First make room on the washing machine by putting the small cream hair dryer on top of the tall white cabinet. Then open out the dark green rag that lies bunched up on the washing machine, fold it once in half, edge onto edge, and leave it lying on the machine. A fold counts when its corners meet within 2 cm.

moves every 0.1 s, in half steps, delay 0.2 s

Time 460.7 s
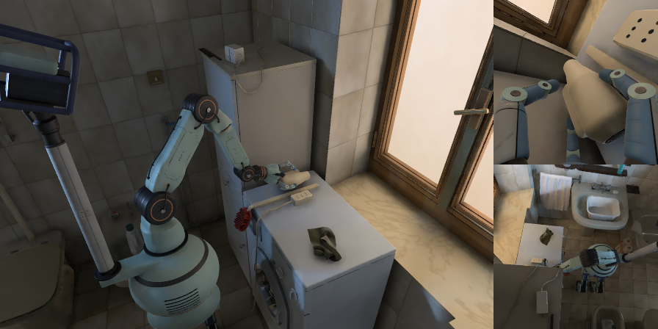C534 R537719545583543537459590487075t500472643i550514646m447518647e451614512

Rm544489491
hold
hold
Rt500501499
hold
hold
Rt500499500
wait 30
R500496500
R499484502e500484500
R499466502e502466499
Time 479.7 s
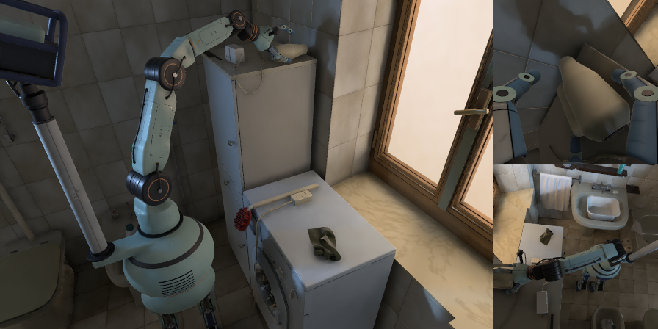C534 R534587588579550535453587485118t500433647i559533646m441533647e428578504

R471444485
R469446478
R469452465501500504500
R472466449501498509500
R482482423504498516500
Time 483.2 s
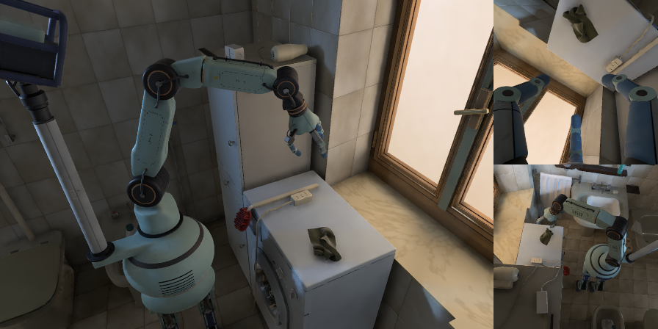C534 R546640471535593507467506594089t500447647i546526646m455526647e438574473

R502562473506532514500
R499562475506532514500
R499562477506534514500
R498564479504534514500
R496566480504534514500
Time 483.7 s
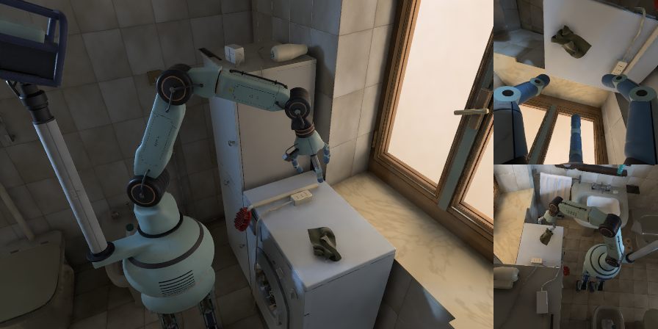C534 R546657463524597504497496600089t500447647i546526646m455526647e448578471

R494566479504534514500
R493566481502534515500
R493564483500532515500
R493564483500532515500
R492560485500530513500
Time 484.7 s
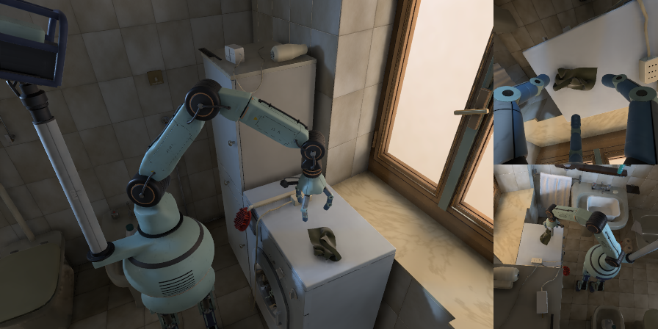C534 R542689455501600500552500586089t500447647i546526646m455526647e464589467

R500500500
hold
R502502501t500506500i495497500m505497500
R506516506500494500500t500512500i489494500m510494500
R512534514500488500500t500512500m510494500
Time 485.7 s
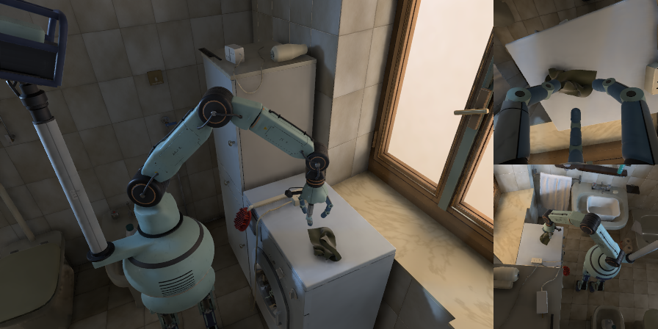C534 R547705461499600500538500593053t500466647i531518647m470518647e474598469

R521566525501478498500t500503500
R514558517501486498500t500506499i492496498m508495498
R508550509t500499500i500500501m500500501
R503542505m498501501
R499534502
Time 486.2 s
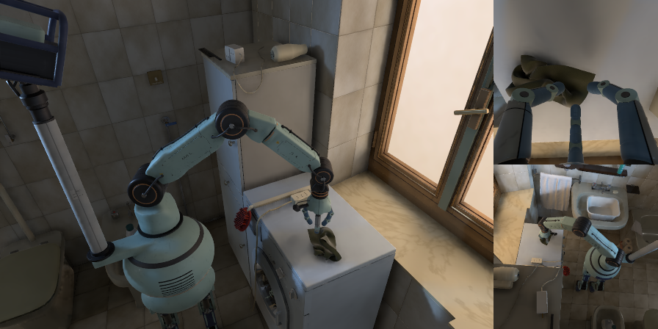C534 R552723466499600500522500598035t500473646i522513645m478512645e483609472

R498520499
hold
hold
hold
R500502500
R500508500
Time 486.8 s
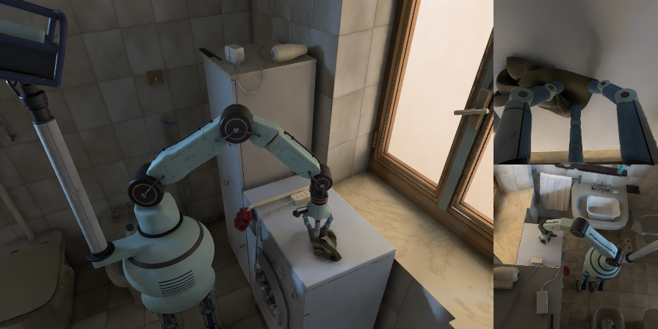C534 R552727467500600500522500598044t500470646i526515647m474515647e484611472

R500510500
R500510500
R500512500
R500512500
R500512500
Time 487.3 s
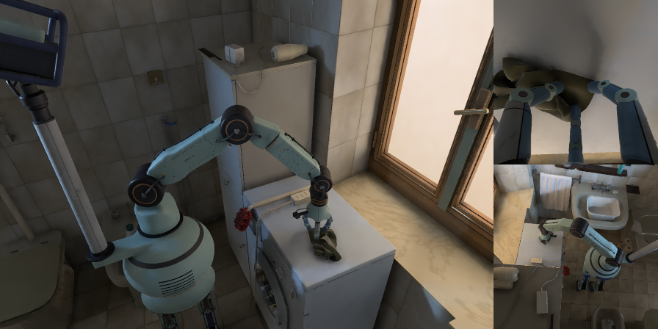C534 R552730467500600500522500598044t500470646i526515647m474515647e485613472

R500510500
R500500500
Rm500501500
hold
hold
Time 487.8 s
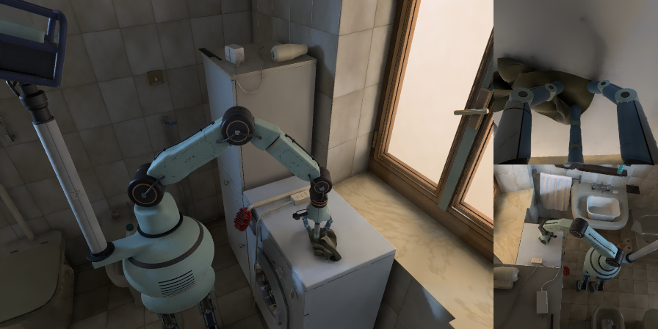C534 R552731467500600500522500598044t500470646i526515647m474515647e485613472

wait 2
R502504492500504500500
R506506481500508500500
R511506464500516500500
R516506448500524500500i501500500
R519506439500530500500
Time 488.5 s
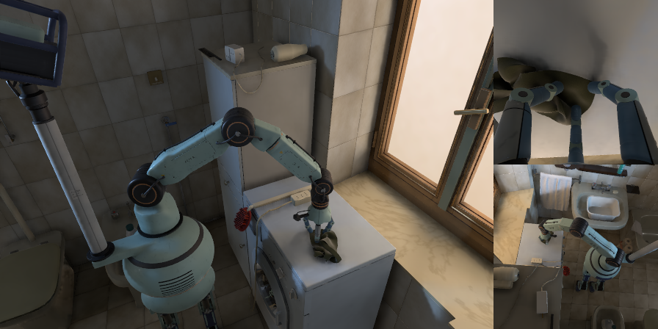C534 R553731463500600500528500596044t500470646i526515647m475515646e486614470

R520506435498530499500
R520506435498526499500m498499500
R522506436498522499500
R522506436500520500500m498500501
R521506437500518500500t500500501
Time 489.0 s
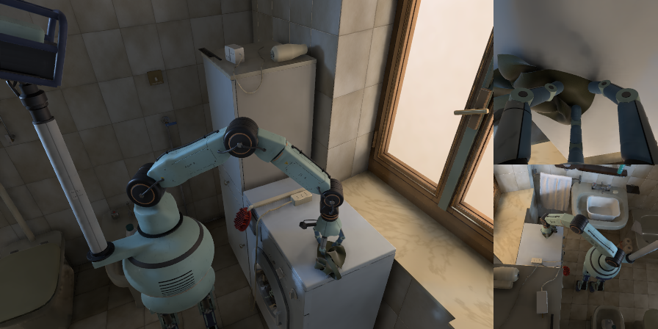C534 R559731446500600500551500586044t500470646i526515646m474515646e489619460

R520506443498516499500t500502500i498498500m502499500
R516506455498512499500t500505499i493496498m507496498
R508506473500508500500t500505498i493496498
Rt500503499i496498499m504498499
Rt500500501i500500501m500500501
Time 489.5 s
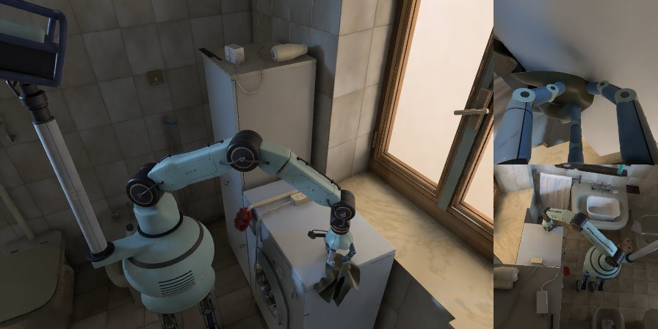C534 R563731433500600500561500579033t500475645i521512645m480512645e490625453

Rt500499501
Ri502501501m498501501
R495504517t500499501
R487504536
R480504552t500499501
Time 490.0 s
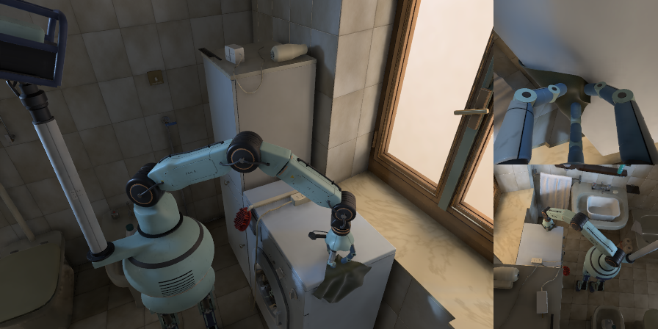C534 R563731434500600500562500579032t500475645i521512645m480512645e490625453

R475504561500500500500i501501501
R474504565
R473504567
R473506567
R476506566
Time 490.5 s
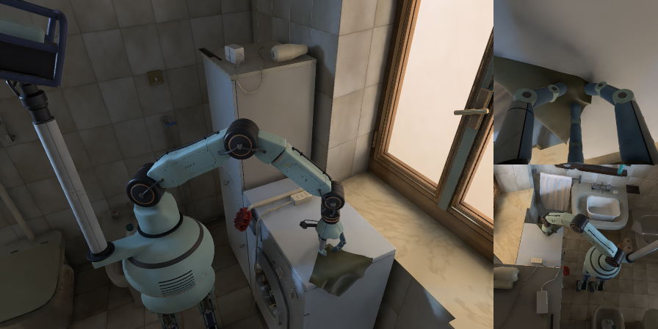C534 R556731450500600499562500579033t500475646i521512646m479512646e488617463

R474506565
R473506567
R473506567
R474506565
R474506565
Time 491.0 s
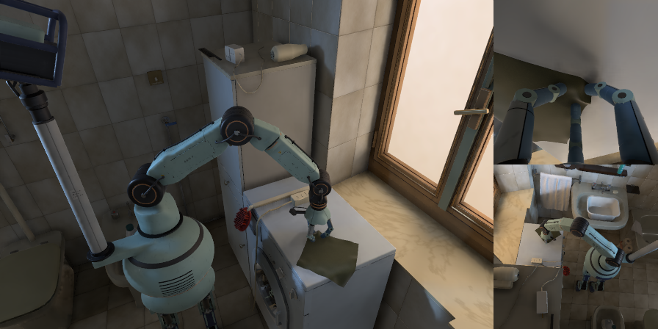C534 R550731467500600499562500579033t500475646i520512645m479512646e484612473

R474506565
R476506558
R482506545
R489506528
hold
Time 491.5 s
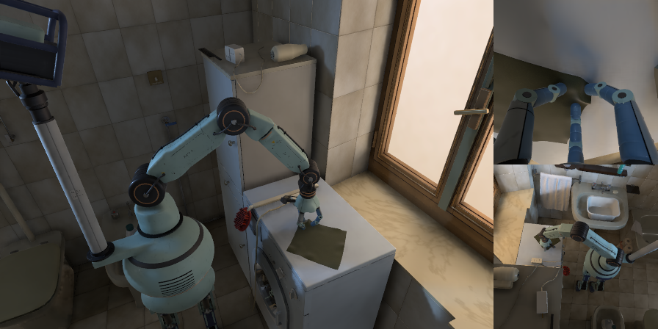C534 R544731482500600499562500579033t500475646i520512645m479512646e481608482

hold
hold
R499484502t500498501i503501501m498501501
R498460499t500489502i511506502m491506502
R492434491501498498500t500478501i519511501m481511501
R482418482500496500500t500476500i522512500m478513500
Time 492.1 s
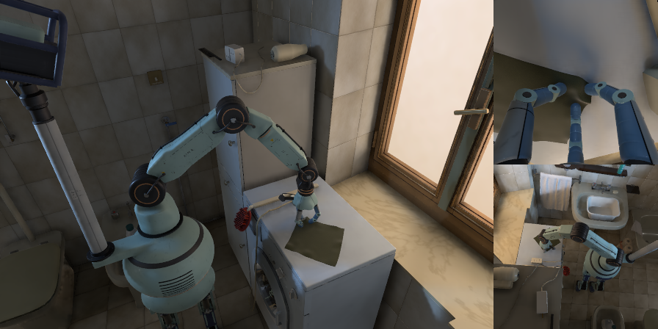C534 R543728484500600500562500579036t500474647i522513646m478513646e479606482

R470412468500492500500t500483499
R461414457499488502500
R458418452499488502500
R457420449499488502500i501501500
R458426452499488502500
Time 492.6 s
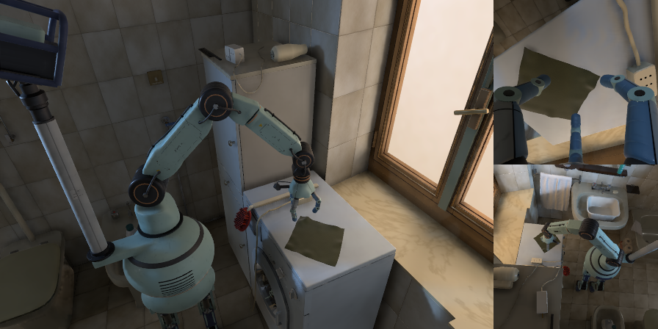C534 R536706476501600500556500583088t500447647i545526647m455526647e465590477

R461432457499488502500
R470448468499490502500
R480464477499494502500
R491482489
hold
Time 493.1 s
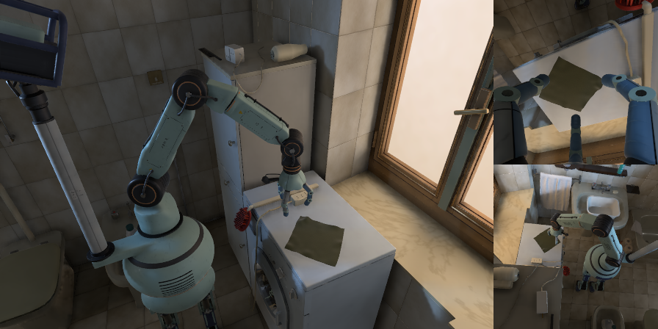C534 R526689465500600500547499588090t500447647i546526647m454527647e452580473

hold
hold
R506508500500506500500t500512500i490494500m510494500
R513516500500514500500
R520526498500524500500t500512500i490494500m510494500
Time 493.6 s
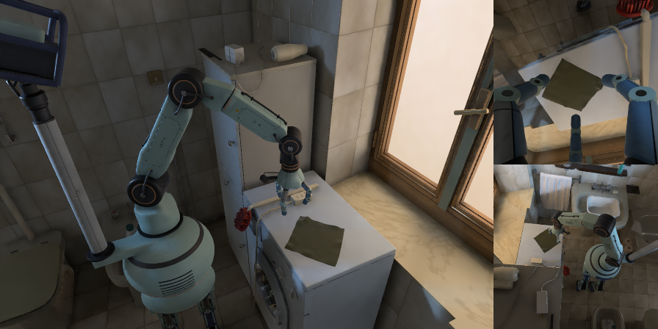C534 R525688464500600500547500588089t500447647i545526647m455526647e452581473

R524534497500530500500t500504499i494497499m505497499
R526540497500532500500t500514496i482490495m518490495
R528542496501534498500t500505499i494497499m506496499
R528542496501536498500t500512497i486492496m514492496
R528540496501536498500t500494502i507504502m493504502
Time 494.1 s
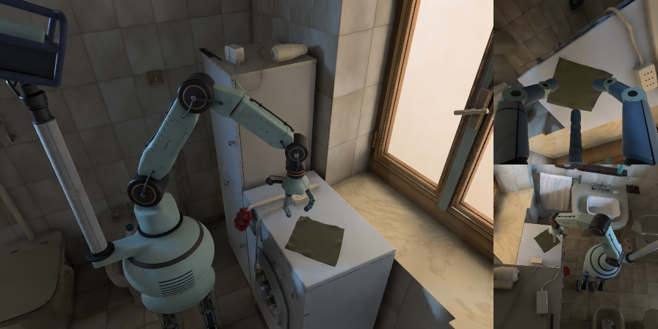C534 R531696463499600500568500573048t500467645i527516644m473516644e461586472

R528540498500536500500
R530540499500536500500
R528542498500536500500
R528542496501534498500
R528540496501534498500
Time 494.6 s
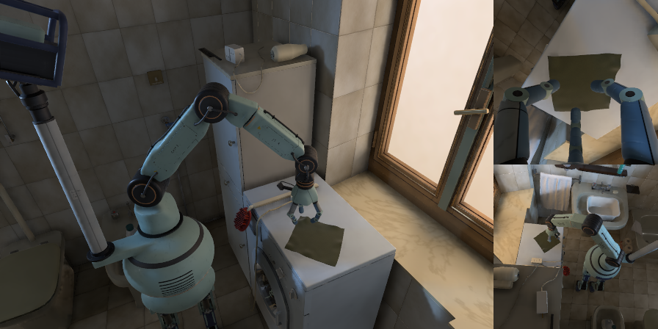C534 R539708463499600500589501546058t500462646i531518646m468518646e471595471

R528540498500536500500
R526540497500534500500
R524540497501532498500
R518536497501524498500
R511532499499514498500
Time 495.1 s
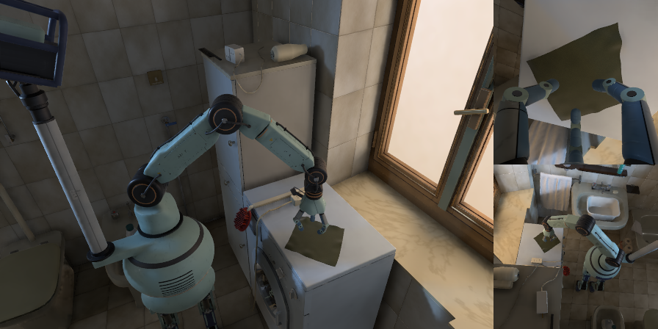C534 R547719462499600500599501515059t500462646i532519646m468519646e479604470

R506536500498506499500
R502540501500502500500
R498536499500504500500
R494526498501508498500
R487514496501516498500
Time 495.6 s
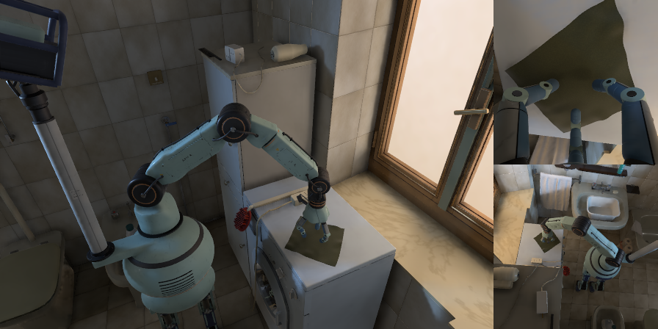C534 R549729462499600500600501505059t500462646i532519646m468519646e484611470

R480504492500526500500
R475504492500532500500i501500501m499500501
R471504491500536500500
R469504491500536500500
R470504489499536502500
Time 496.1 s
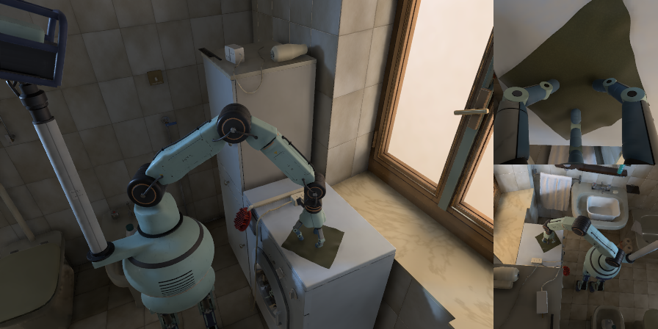C534 R545731460500600500599500483059t500463646i533519646m467519646e482608469

R472506489501538502500t500499501
R471506491502536501500
R471506491500534500500
R473506492499530502500i499500500
R479506494499524502500t500498500
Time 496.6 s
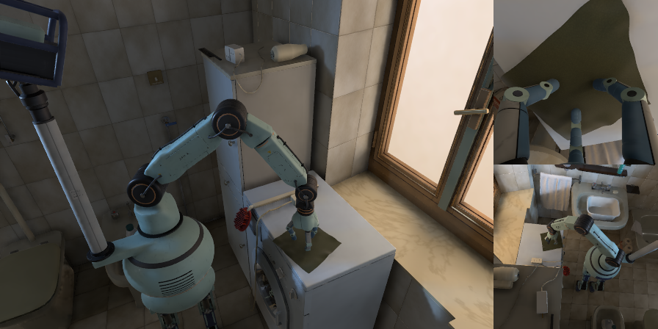C534 R537731458501600500588500452059t500463647i534519647m468519647e479604468

R487506496499516502500t500497500m498500500
R492506498500508500500
hold
Rm498500501
hold
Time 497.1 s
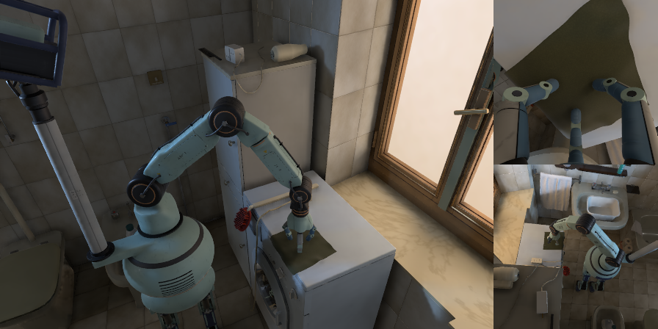C534 R534731456501600500579500438060t500462646i533519647m467519646e478602467

R498502499
R498486499t500499501
R497468497t500497500i502501500m496501500
R491454495t500499500m498501500
R483452493501500496500
R472460489506500487500m500501500
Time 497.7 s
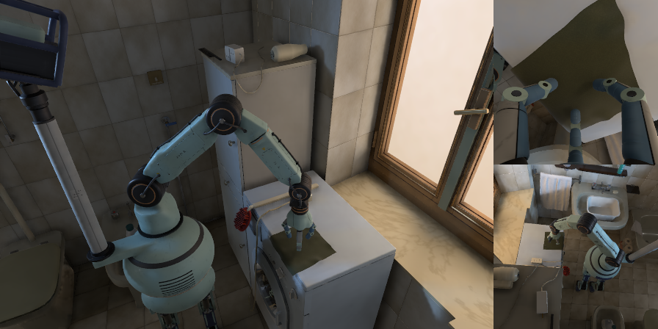C534 R533725456500600500579500439064t500459647i534520647m465520647e475599467

R463472484511500478500
R452478479513500472500
R444480477511500472500
R442482478511502472500
R444484479510500474500
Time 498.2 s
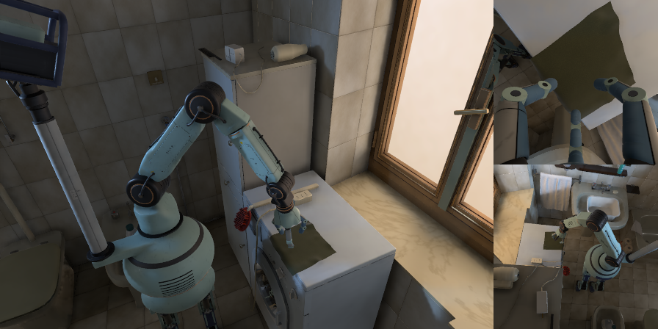C534 R522717452521597509578489438065t500459647i535520647m465520647e461586463

R446486479510500476500
R451488481511500476500
R463490484508500480500
R476492489505500485500
R487496494
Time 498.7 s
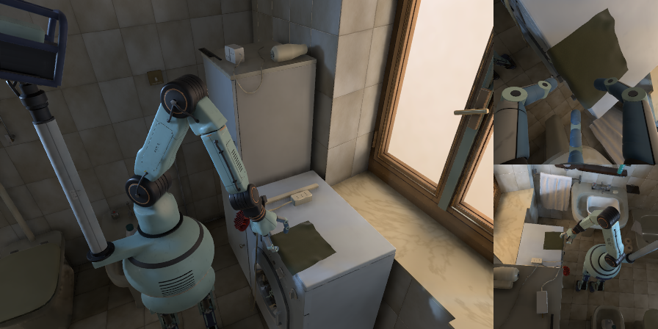C534 R510713447543589517573477436065t500459647i535520647m465520647e450580456

hold
hold
R500524500504498493500
R501548498507498485500
R502570492508500480500
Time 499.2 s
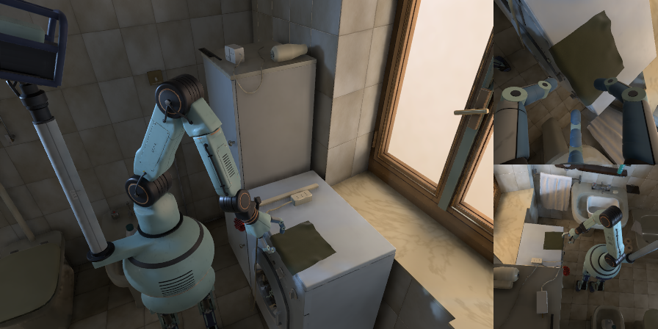C534 R508714446547586520572475435065t500459647i535520647m465521647e450580453

R505582491510500476500
R505580491510500476500
R506570494509500478500
R513546500505500485500
R521524506502500492500
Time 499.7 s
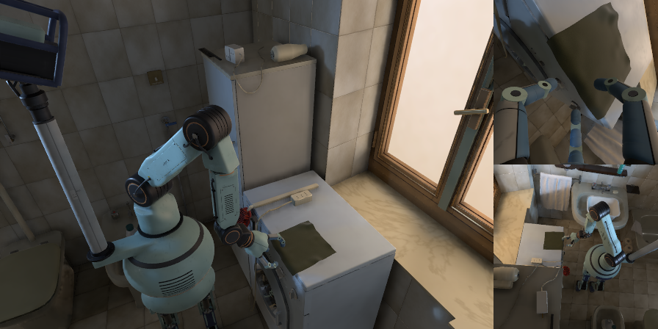C534 R510733444563573526566466433065t500459647i535520647m465521647e469601435

R526510512
R528500513
R522492509
R515482505t500505500i496497500m505497500
R508476502
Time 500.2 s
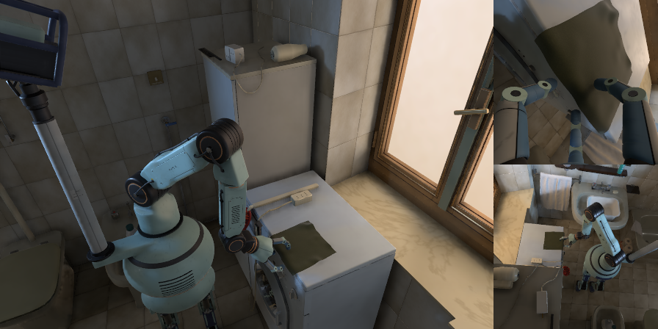C534 R517736446566571527565465433065t500459647i535520647m465521647e474605437

R501474502t500506500i496497500m505497500
R502474501t500506500i495498500m505497500
R500476500t500506500i495498500m505497500
R500486500t500506500i495498500m505497500
Rt500506500i496497500m506497500
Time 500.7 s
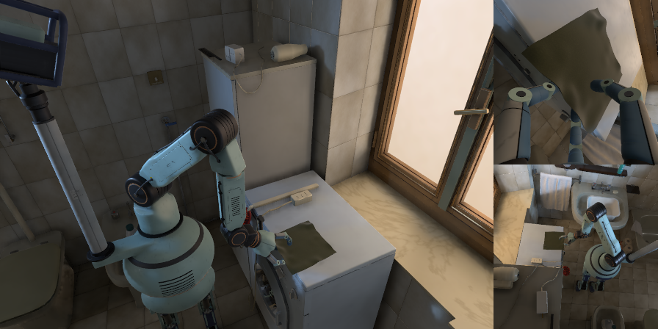C534 R518729447566571527565465433049t500469647i528516647m471516647e470599440

Rt500506500i496497500m505497500
R500500500t500506500i496497500m505497500
Rt500506500i495498500m506497500
Rt500506500i495498500m506497500
Rt500506500i495497500m506497500
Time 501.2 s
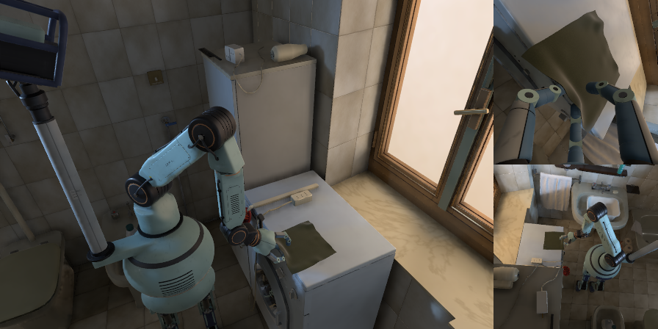C534 R518728447566571527565465433031t500478647i522513647m479512647e469598441

Rt500506500i496497500m506497500
Rt500506500i495497500m506497500
Rt500506500i495497500m506497499
Rt500506500i495497500m506496499
Rt500506500i495497500m505497500
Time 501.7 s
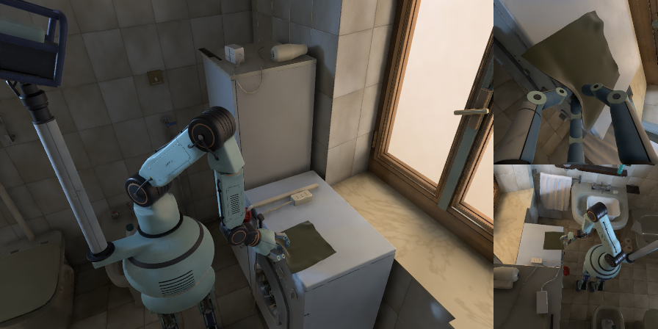C534 R518728447566571527565465433013t500487647i515509647m488507647e469598441

Rt500506500i495497500m504497500
Rt500506500i495497500m505497500
Rt500506499i495497499m505497499
Rt500507499i494496499m506496499
Ri497498499m507496499
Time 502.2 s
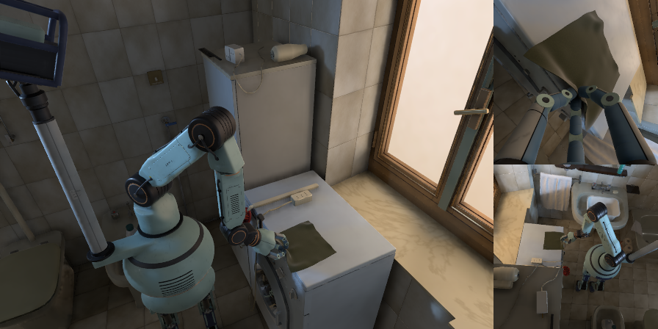C534 R518728447566571527565465433001t500494648i510506648m493504648e469598441

Rt500510495i489493494m511494494
Rt500517490i480488487m519489486
Rt500522487i474484482m525485481
hold
Rt500520488i476485483
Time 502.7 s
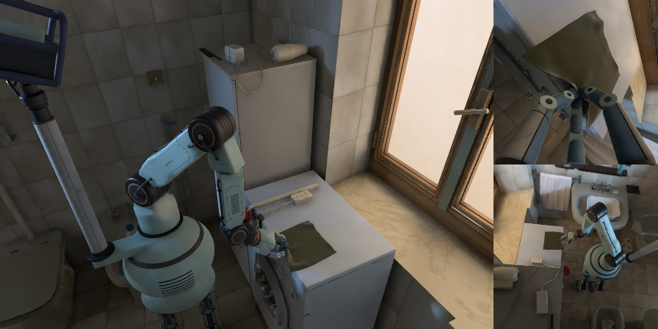C534 R518728447566570527565465433000t500497648i508506648m495505649e469598441

hold
hold
hold
R504488501498500508500
R511478505493500515500
R518468510491498522500
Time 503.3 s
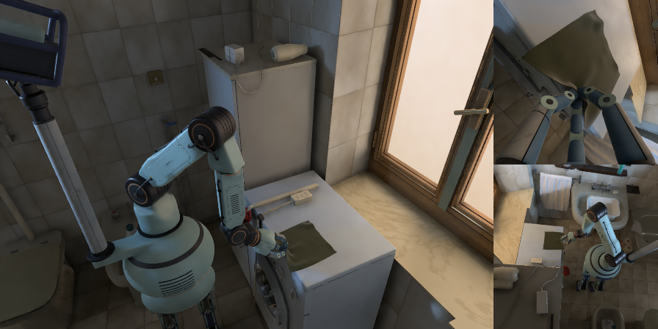C534 R518728447565571527565465433000t500497648i508505648m494505649e468597442

R526460512489500528500
R530462511487500529500
R533468514487500529500
R538476514487500528500
R541480515488500526500
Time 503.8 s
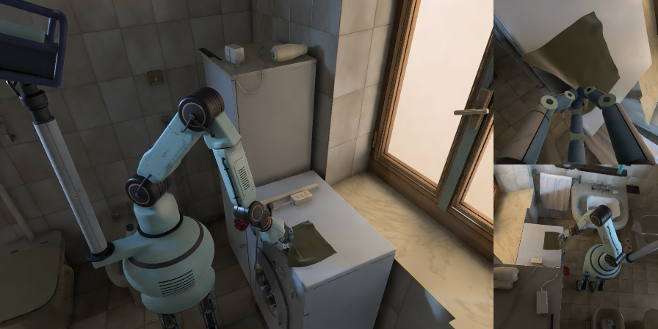C534 R523720450547586520573475436000t500497648i508505648m495506649e461587456

R541484517490502524500
R538490518489502528500
R536496517488500532500
R539498516486500533500
R539500516485502535500m524483481
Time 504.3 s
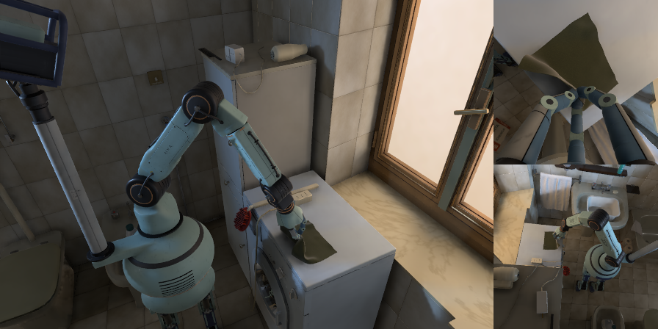C534 R533716454523597510578488438000t500498648i508504648m495506649e466590464

R536502517485502535500
R536504517486500533500
R540510519486500533500
R544516520486500533500
R542520519486500531500
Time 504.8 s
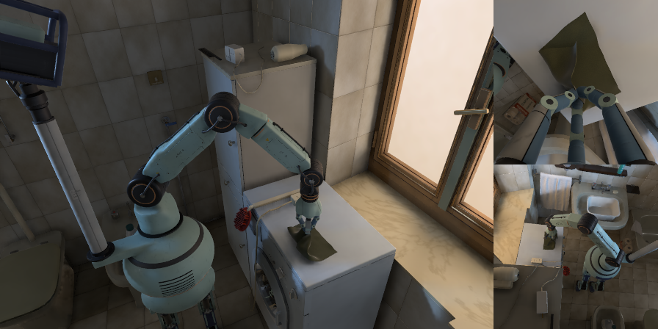C534 R542716458491600497579505439000t500498648i508505648m495506649e480605470

R536524517486500531500
R535534517489500530500
R535540515489500528500
R528536513491500522500
R514526509496500513500
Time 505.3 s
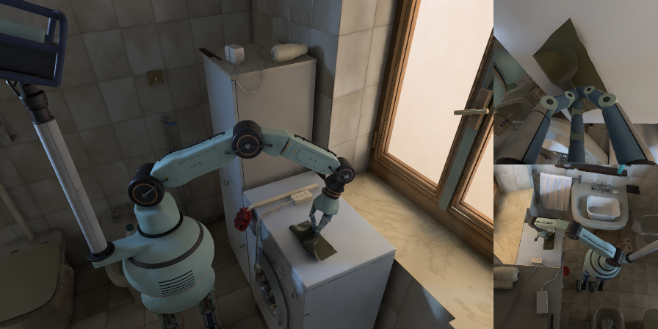C534 R552722463462591485575521437000t500498648i509504648m495506649e496639473

R503514505498500506500
hold
hold
hold
hold
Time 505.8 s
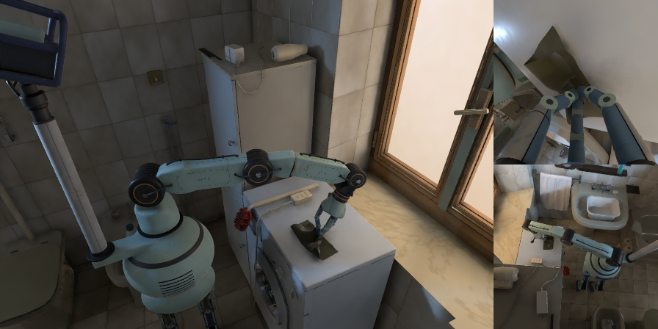C534 R554726464454587481573525436000t500498648i509505648m495506649e498654473

Rt500518489i477487483m523483482
Rt500507493i486492489m513489488
Rt500489498i502502496m495499496
Rt500481500i512508498m484506498
Rt500478501i513510500m482508500
Rm487507501
Rt500494500i505503501
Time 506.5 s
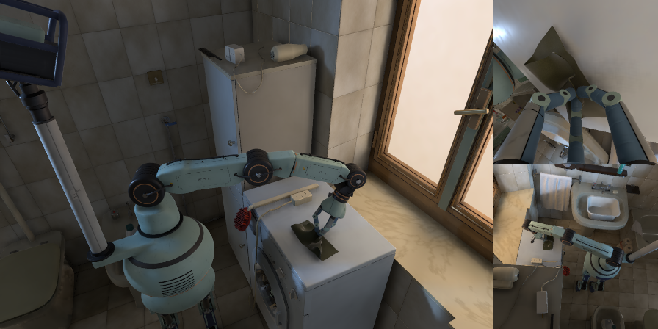C534 R555726464454587481573525436016t500484646i514508645m487508646e498654473

Rm499501500
Rt500501500
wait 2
R509486499504500493500t500493500i506503500m494503500
R517472499507500483500t500487500i511506500m489506500
R518456503510500476500
